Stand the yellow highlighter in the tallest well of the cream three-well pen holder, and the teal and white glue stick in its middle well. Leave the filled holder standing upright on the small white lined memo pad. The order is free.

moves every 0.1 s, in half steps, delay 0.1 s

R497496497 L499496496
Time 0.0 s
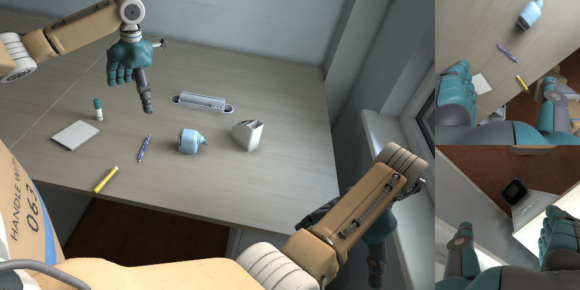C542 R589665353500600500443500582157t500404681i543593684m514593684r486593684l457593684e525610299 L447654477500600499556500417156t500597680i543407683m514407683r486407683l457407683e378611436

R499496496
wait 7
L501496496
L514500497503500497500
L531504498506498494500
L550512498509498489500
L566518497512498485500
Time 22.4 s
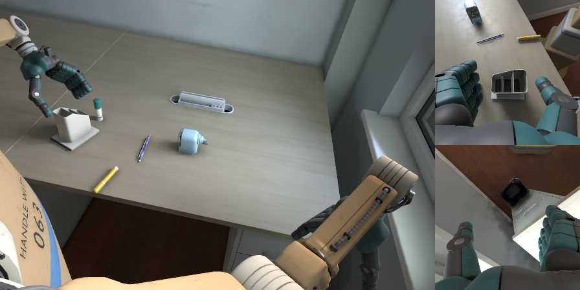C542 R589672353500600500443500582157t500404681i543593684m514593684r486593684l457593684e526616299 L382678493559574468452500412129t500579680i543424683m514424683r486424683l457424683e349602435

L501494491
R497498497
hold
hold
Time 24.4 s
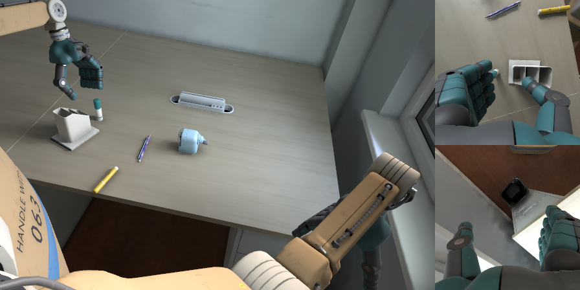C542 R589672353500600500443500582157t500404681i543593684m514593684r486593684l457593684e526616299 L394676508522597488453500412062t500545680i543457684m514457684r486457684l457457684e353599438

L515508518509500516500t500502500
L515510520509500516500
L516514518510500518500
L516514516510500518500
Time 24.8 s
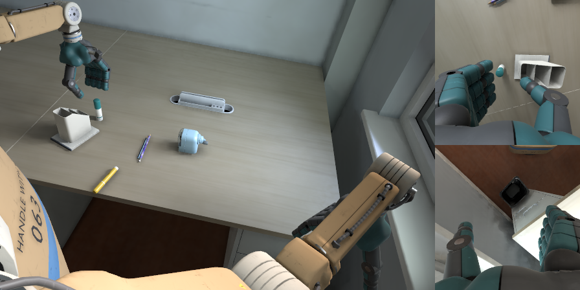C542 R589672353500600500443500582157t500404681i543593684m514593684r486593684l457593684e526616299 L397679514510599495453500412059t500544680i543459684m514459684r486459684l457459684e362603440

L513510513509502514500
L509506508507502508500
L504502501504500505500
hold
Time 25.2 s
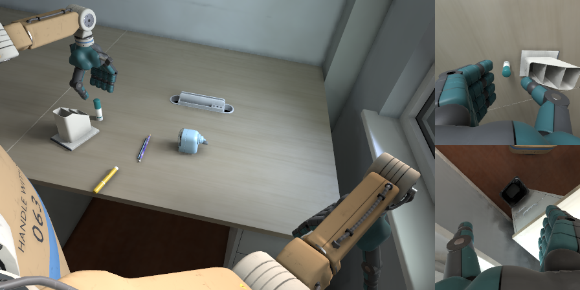C542 R589672353500600500443500582157t500404681i543593684m514593684r486593684l457593684e526617299 L400682517500600499452500412060t500545680i543459684m514459684r486459684l457459684e368606440

L499494496502500499500
hold
L498496494t500497500i500503500m500503500r500503500l500503500
L498502494t500495500i500505500m500505500r500505500l500505500
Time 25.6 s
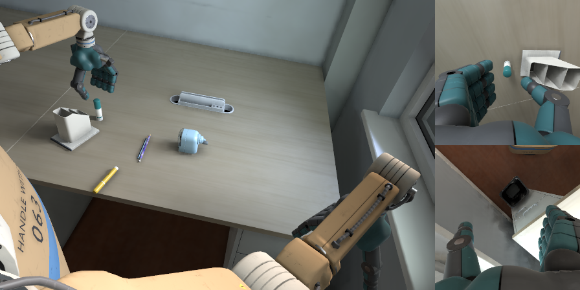C542 R589672352500600500443500582157t500404681i543593684m514593684r486593684l457593684e526617299 L400682517500600500452500412061t500545680i543459684m514459684r486459684l457459684e368606440

L499510496i500505500m500505500r500505500l500505500
L499518496t500495500i500504500m500504500r500504500l500504500
L500524494t500498500i500501500m500501500r500501500l500501500
L500526494t500493499i500503499m500503499r500503499l500503499
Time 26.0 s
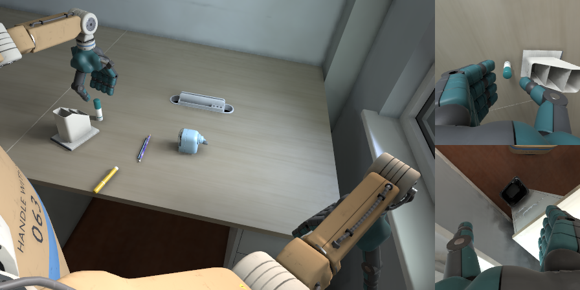C542 R589672353500600500443500582157t500404681i543593684m514593684r486593684l457593684e526616299 L400687517500600500452500412051t500541680i543464684m514464684r486464684l457464684e370608440

L499524496t500499500i500501500m500501500r500501500l500501500
L498526494t500496500i500502500m500502500r500502500l500502500
L500526494t500500501i500500501m500500501r500500501l500500501
L501518496
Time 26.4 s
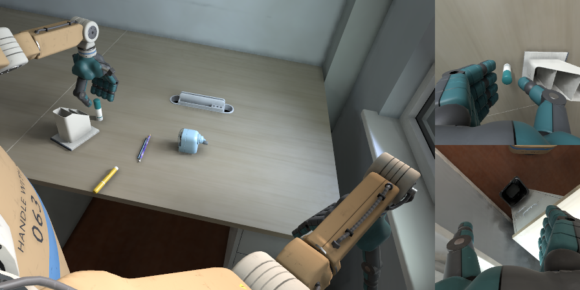C542 R589672353500600500443500582157t500404681i543593684m514593684r486593684l457593684e526617299 L400693517500600500452500412047t500538680i543465683m514465683r486465683l457465683e372610439

L501510496t500501500
L499502496
hold
L498494494i500500499m500500499r500500499l500500499
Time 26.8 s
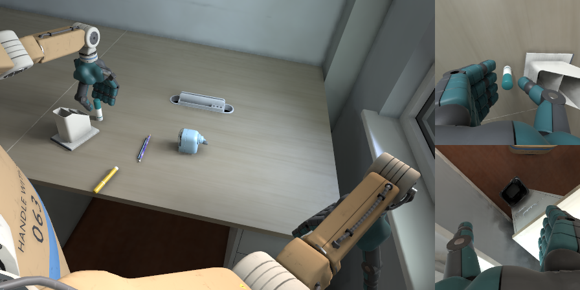C542 R589672353500600500443500582157t500404681i543593684m514593684r486593684l457593684e526617299 L400697517500600500452500412048t500538680i543465684m514465684r486465684l457465684e375611439

hold
hold
hold
L500492494
L499492492
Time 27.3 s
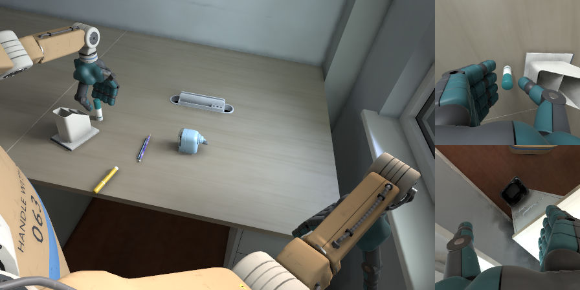C542 R589672353500600500443500582157t500404681i543593684m514593684r486593684l457593684e526617299 L400696517500600500452500412048t500538680i543465683m514465683r486465683l457465683e374611439

hold
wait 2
Lt500495500i500504500m500504500r500504500l500504500
hold
Li500504500m500504500r500504500l500504500
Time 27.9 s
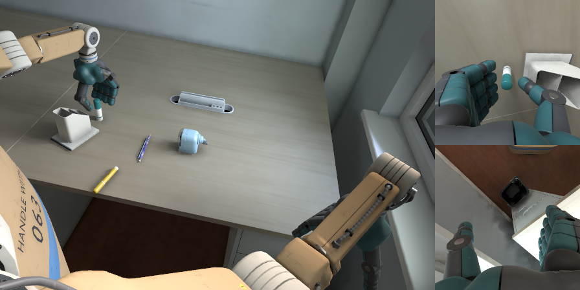C542 R589672353500600500443500582157t500404681i543593684m514593684r486593684l457593684e526617299 L400696517500600500452500412044t500537680i543466683m514466683r486466683l457466683e374611439

Lt500495500i500504500m500504500r500504500l500504500
Lt500495500i500504500m500504500r500504500l500504500
Li500504500m500504500r500504500l500504500
Lt500496500i500504500m500504500r500504500l500504500
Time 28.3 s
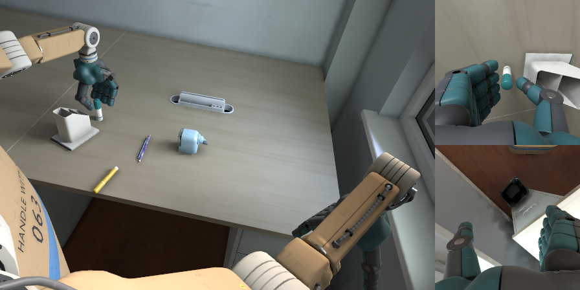C542 R589672353500600500443500582157t500404681i543593684m514593684r486593684l457593684e526617299 L400696517500600500452500412036t500532680i543471683m514471683r486471683l457471683e374611439

Lt500496500i500504500m500504500r500504500l500504500
Lt500496500i500504500m500504500r500504500l500504500
Lt500496500i500504500m500504500r500504500l500504500
Lt500496500i500504500m500504500r500504500l500504500
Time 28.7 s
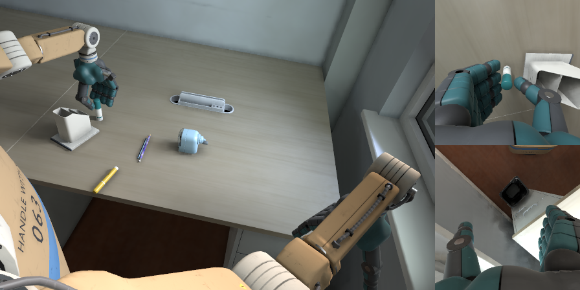C542 R589672353500600500443500582157t500404681i543593684m514593684r486593684l457593684e526617299 L400696517500600500452500412026t500528680i543476683m514476683r486476683l457476683e374611439

Lt500496500i500504500m500504500r500504500l500504500
Lt500496500i500504500m500504500r500504500l500504500
Lt500496500i500504500m500504500r500504500l500504500
Lt500501500i500504500m500499500r500504500l500504500
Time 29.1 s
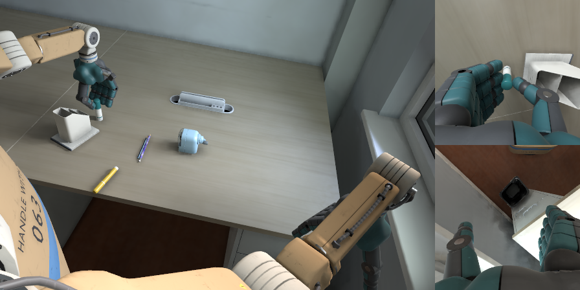C542 R589672353500600500443500582157t500404681i543593684m514593684r486593684l457593684e526617299 L400696517500600500452500412018t500524680i543480683m514480683r486480683l457480683e374611439

Li500504500r500504500l500504500
Li500504500r500504500l500504500
Li500504500m500497500r500504500l500504500
Li500504500r500504500l500504500
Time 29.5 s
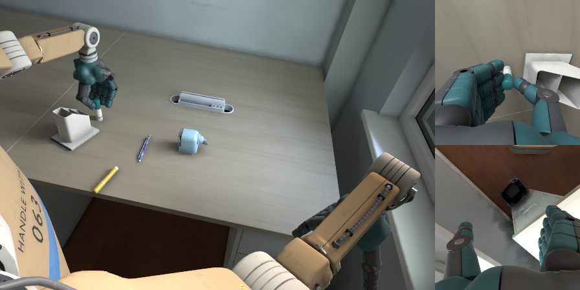C542 R589672353500600500443500582157t500404681i543593684m514593684r486593684l457593684e526617299 L400696517500600500452500412018t500526680i543482683m514482683r486482683l457482683e374611439

Li500505500r500505500l500505500
hold
Li500505500r500505500l500505500
Li500505500r500505500l500505500
Li500505500r500505500l500505500
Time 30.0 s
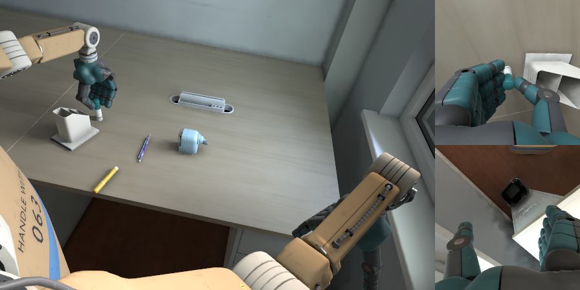C542 R589672353500600500443500582157t500404681i543593684m514593684r486593684l457593684e526617299 L400696517500600500452500412017t500527680i543484684m514484684r486484684l457484684e374611439

Lt500499500i500506500r500506500l500506500
hold
Lt500499500
Li500506499r500506499l500506499
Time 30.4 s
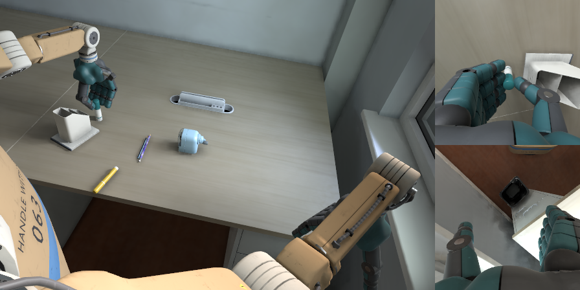C542 R589672353500600500443500582157t500404681i543593684m514593684r486593684l457593684e526617299 L400696517500600500452500412016t500528681i543485684m514485684r486485684l457485684e374611439

hold
Li500506499r500506499l500506499
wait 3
Li500501499m500501499r500501499l500501499
Lt500494498i500503499m500503499r500503499l500503499
Lt500490496i500505498m500505498r500505498l500505498
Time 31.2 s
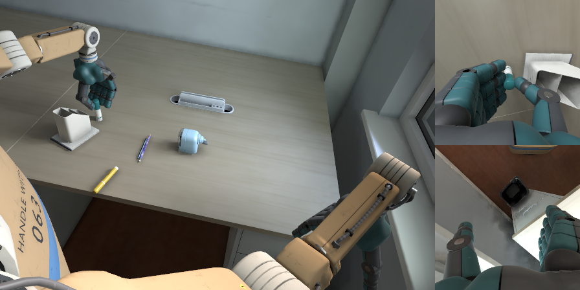C542 R589672353500600500443500582157t500404681i543593684m514593684r486593684l457593684e526617299 L400696517500600500452500412016t500528681i543486684m514486684r486486684l457486684e374611439

Lt500487496i500506498l500506498
Lt500488496m500505498r500505498
Lt500489497i500505498l500505498
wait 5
L498482494
